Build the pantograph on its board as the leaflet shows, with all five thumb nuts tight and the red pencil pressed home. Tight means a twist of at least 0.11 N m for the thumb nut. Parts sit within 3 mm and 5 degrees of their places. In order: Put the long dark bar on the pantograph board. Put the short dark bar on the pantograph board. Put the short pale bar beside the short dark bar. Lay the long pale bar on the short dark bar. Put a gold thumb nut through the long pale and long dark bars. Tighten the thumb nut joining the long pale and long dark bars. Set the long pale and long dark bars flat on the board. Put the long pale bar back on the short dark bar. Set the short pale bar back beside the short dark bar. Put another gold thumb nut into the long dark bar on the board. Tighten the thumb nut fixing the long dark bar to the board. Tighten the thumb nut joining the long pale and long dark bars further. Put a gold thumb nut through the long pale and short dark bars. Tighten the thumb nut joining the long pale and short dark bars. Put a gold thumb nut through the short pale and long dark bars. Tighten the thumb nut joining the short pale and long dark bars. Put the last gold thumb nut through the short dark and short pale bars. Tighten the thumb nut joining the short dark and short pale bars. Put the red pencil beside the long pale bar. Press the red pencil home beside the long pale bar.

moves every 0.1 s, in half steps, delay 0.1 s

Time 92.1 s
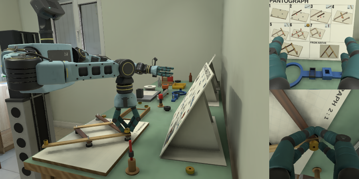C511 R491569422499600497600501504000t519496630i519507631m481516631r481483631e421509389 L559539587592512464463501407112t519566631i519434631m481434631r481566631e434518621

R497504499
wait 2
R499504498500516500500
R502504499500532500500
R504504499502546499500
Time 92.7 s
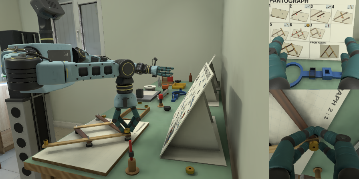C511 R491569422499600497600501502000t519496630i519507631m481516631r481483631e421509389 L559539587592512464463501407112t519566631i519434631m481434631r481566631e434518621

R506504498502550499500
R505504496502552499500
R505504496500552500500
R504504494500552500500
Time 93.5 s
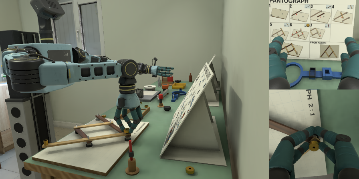C511 R493569421497600498583501445000t519496630i519507631m481516631r481483631e422510390 L559539587592512464463501407112t519566631i519434631m481434631r481566631e434518621

R504502494502552499500
R504502492502552499500
R504502492500552500500
R501502491499552498500
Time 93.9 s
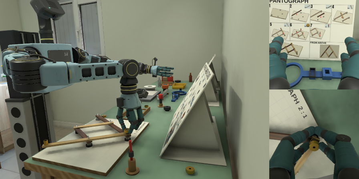C511 R493569420497600500563502423000t519496630i519507631m481516631r481483631e423511390 L559539587592512464463501407112t519566631i519434631m481434631r481566631e434518621

R501502491499552498500
R501504491499550498500e502496499
R501504491500550500500
R501502491500552500500
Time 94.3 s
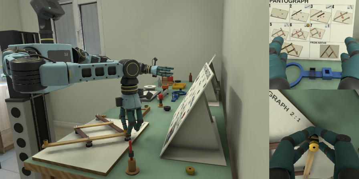C511 R494569419497600500538501408000t519496630i519507631m481516631r481483631e423511390 L559539587592512464463501407112t519566631i519434631m481434631r481566631e434518621

R501502489500552500500
R501502489500552500500
R499504490500552500500
R497504490499552498500
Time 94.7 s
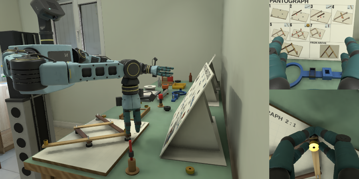C511 R494569417497600501510501400000t519496630i519507631m481516630r481483631e423510391 L559539587592512464463501407112t519566631i519434631m481434631r481566631e434518622

R496504489499552498500
R497502490499552498500
R497502490500552500500
R497502490500550500500
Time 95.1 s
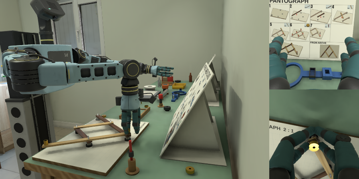C511 R494569416498600502480501402000t519496630i519507631m481516631r481483631e423511390 L559539587592512464463501407112t519566631i519434631m481434631r481566631e434518621

R495504491500550500500
R492502490499552498500
R491502490499552498500
R491502490500552500500
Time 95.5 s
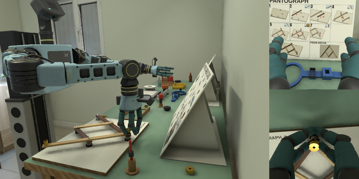C511 R493569415498600502452501412000t519496630i519507631m481516631r481483631e422511390 L559539587592512464463501407112t519566631i519434631m481434631r481566631e434518621

R491502492500548500500
R494502494500536500500
hold
hold
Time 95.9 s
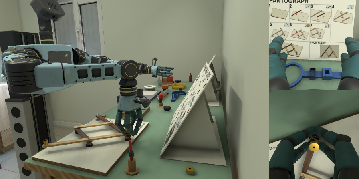C511 R492569414499600503433501426000t519496630i519507631m481516631r481483631e421511389 L559539587592512464463501407112t519566631i519434631m481434631r481566631e434518622

hold
hold
R495502497500516500500
R492502496500532500500
R492502494500546500500
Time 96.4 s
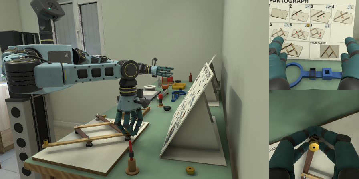C511 R492569414499600503430501429000t519496630i519507631m481516630r481483631e421511389 L559539587592512464463501407112t519566631i519434631m481434631r481566631e434518622

R490502495500550500500
R490502495500552500500
R488502496500552500500
R489502497500552500500
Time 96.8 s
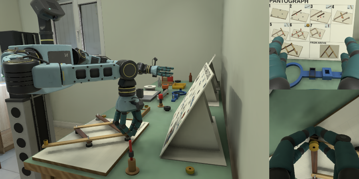C511 R491570414500600503413501450000t519496630i519507631m481516630r481483631e420511388 L559539587592512464463501407112t519566631i519434631m481434631r481566631e434518622

R489502497500552500500
R491502497498550501500
R491502497498550501500
R489502497500550500500
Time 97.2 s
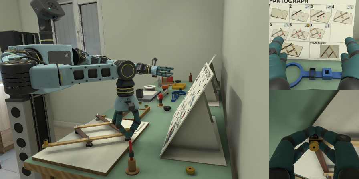C511 R490570414501600503402502478000t519496630i519507631m481516630r481483631e418512387 L559539587592512464463501407112t519566631i519434631m481434631r481566631e434518622

R489500497500552500500
R489502499500552500500e495494497
R490502501500552500500
R490502501500552500500
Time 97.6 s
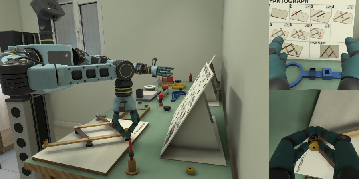C511 R488570414502600502400501507000t519496630i519507631m481516631r481483631e417512386 L559539587592512464463501407112t519566631i519434631m481434631r481566631e434518621

R490502503500552500500
R490500503500550500500
R490500503500550500500
R490502503500550500500
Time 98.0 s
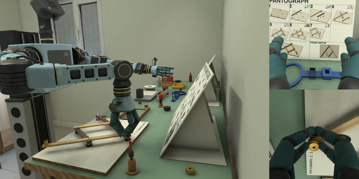C511 R487570414502600502407502537000t519496630i519507631m481516631r481483631e416511386 L559539587592512464463501407112t519566631i519434631m481434631r481566631e434518621

R490502503500552500500
R490502503500552500500
R491500505500550500500
R493500504501550502500
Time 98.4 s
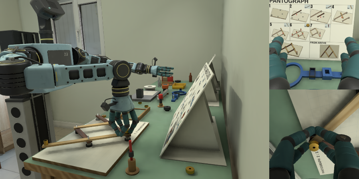C511 R487570415503600501420502559000t519496630i519507631m481516631r481483631e415512385 L559539587592512464463501407112t519566631i519434631m481434631r481566631e434518621

R494500506501550502500
R494500506500550500500
R496500506500550500500
R496502506500550500500
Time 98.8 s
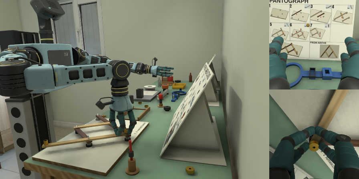C511 R486569416503600500443501582000t519496630i519507631m481516631r481483631e415512385 L559539587592512464463501407112t519566631i519434631m481434631r481566631e434518621

R496502506500550500500
R494502508500550500500
R496502508500550500500
R496502508500550500500
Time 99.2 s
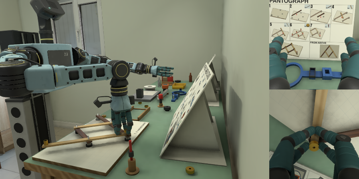C511 R486570417503600499470502595000t519496630i519507631m481516631r481483631e415512385 L559539587592512464463501407112t519566631i519434631m481434631r481566631e434518621

R497502509500550500500
R499502509500550500500
R499502509502550499500
R499502509503550501500
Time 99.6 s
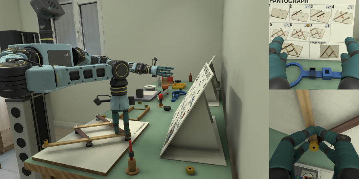C511 R486570419503600498499502600000t519496630i519507631m481516630r481483631e415513386 L559539587592512464463501407112t519566631i519434631m481434631r481566631e434518621

R499500509503550501500e507496502
R501500508501550502500
R500500506500550500500
R500500506500550500500
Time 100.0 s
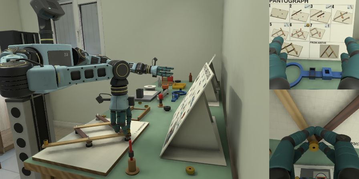C511 R486570420502600498524501597000t519496630i519507631m481516630r481483631e416513386 L559539587592512464463501407112t519566631i519434631m481434631r481566631e434518621

R502502506500550500500
R502502508500550500500
R504502507500548500500
R501502504500534500500
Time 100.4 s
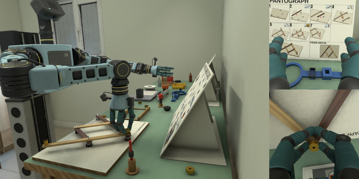C511 R487570421501600497555502584000t519496630i519507631m481516630r481483631e417513387 L559539587592512464463501407112t519566631i519434631m481434631r481566631e434518621

hold
hold
hold
hold
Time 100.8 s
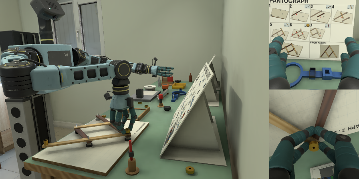C511 R487570421501600497567502574000t519496630i519507631m481516630r481483631e418513387 L559539587592512464463501407112t519566631i519434631m481434631r481566631e434518621

R497500499t500506496i500488494m500487495r500513495
R497498499t500495499i500501498m500496498r500504498
Rt500482501i500515500m500507500r500494500
Rt500479501i500520501m500511501r500490500
Rm500512501r500490501
Rt500492500m500507500r500494500
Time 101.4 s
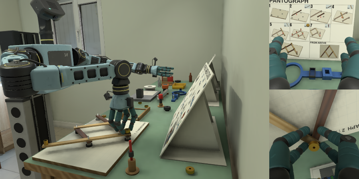C511 R487570421501600497567502575021t519481631i519518631m481521631r481478631e418513387 L559539587592512464463501407112t519566631i519434631m481434631r481566631e434518621

Rr500498500
hold
R496500495500480500500m500499500
R492500490500442500500
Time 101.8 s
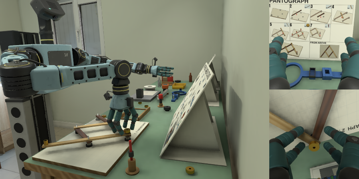C511 R487570421501600497566502575037t519473631i519527631m481528631r481473631e418513387 L559539587592512464463501407112t519566631i519434631m481434631r481566631e434518621

R491500484500408500500
R490500482502388499500
R494498481502382499500
R496498480500380500500
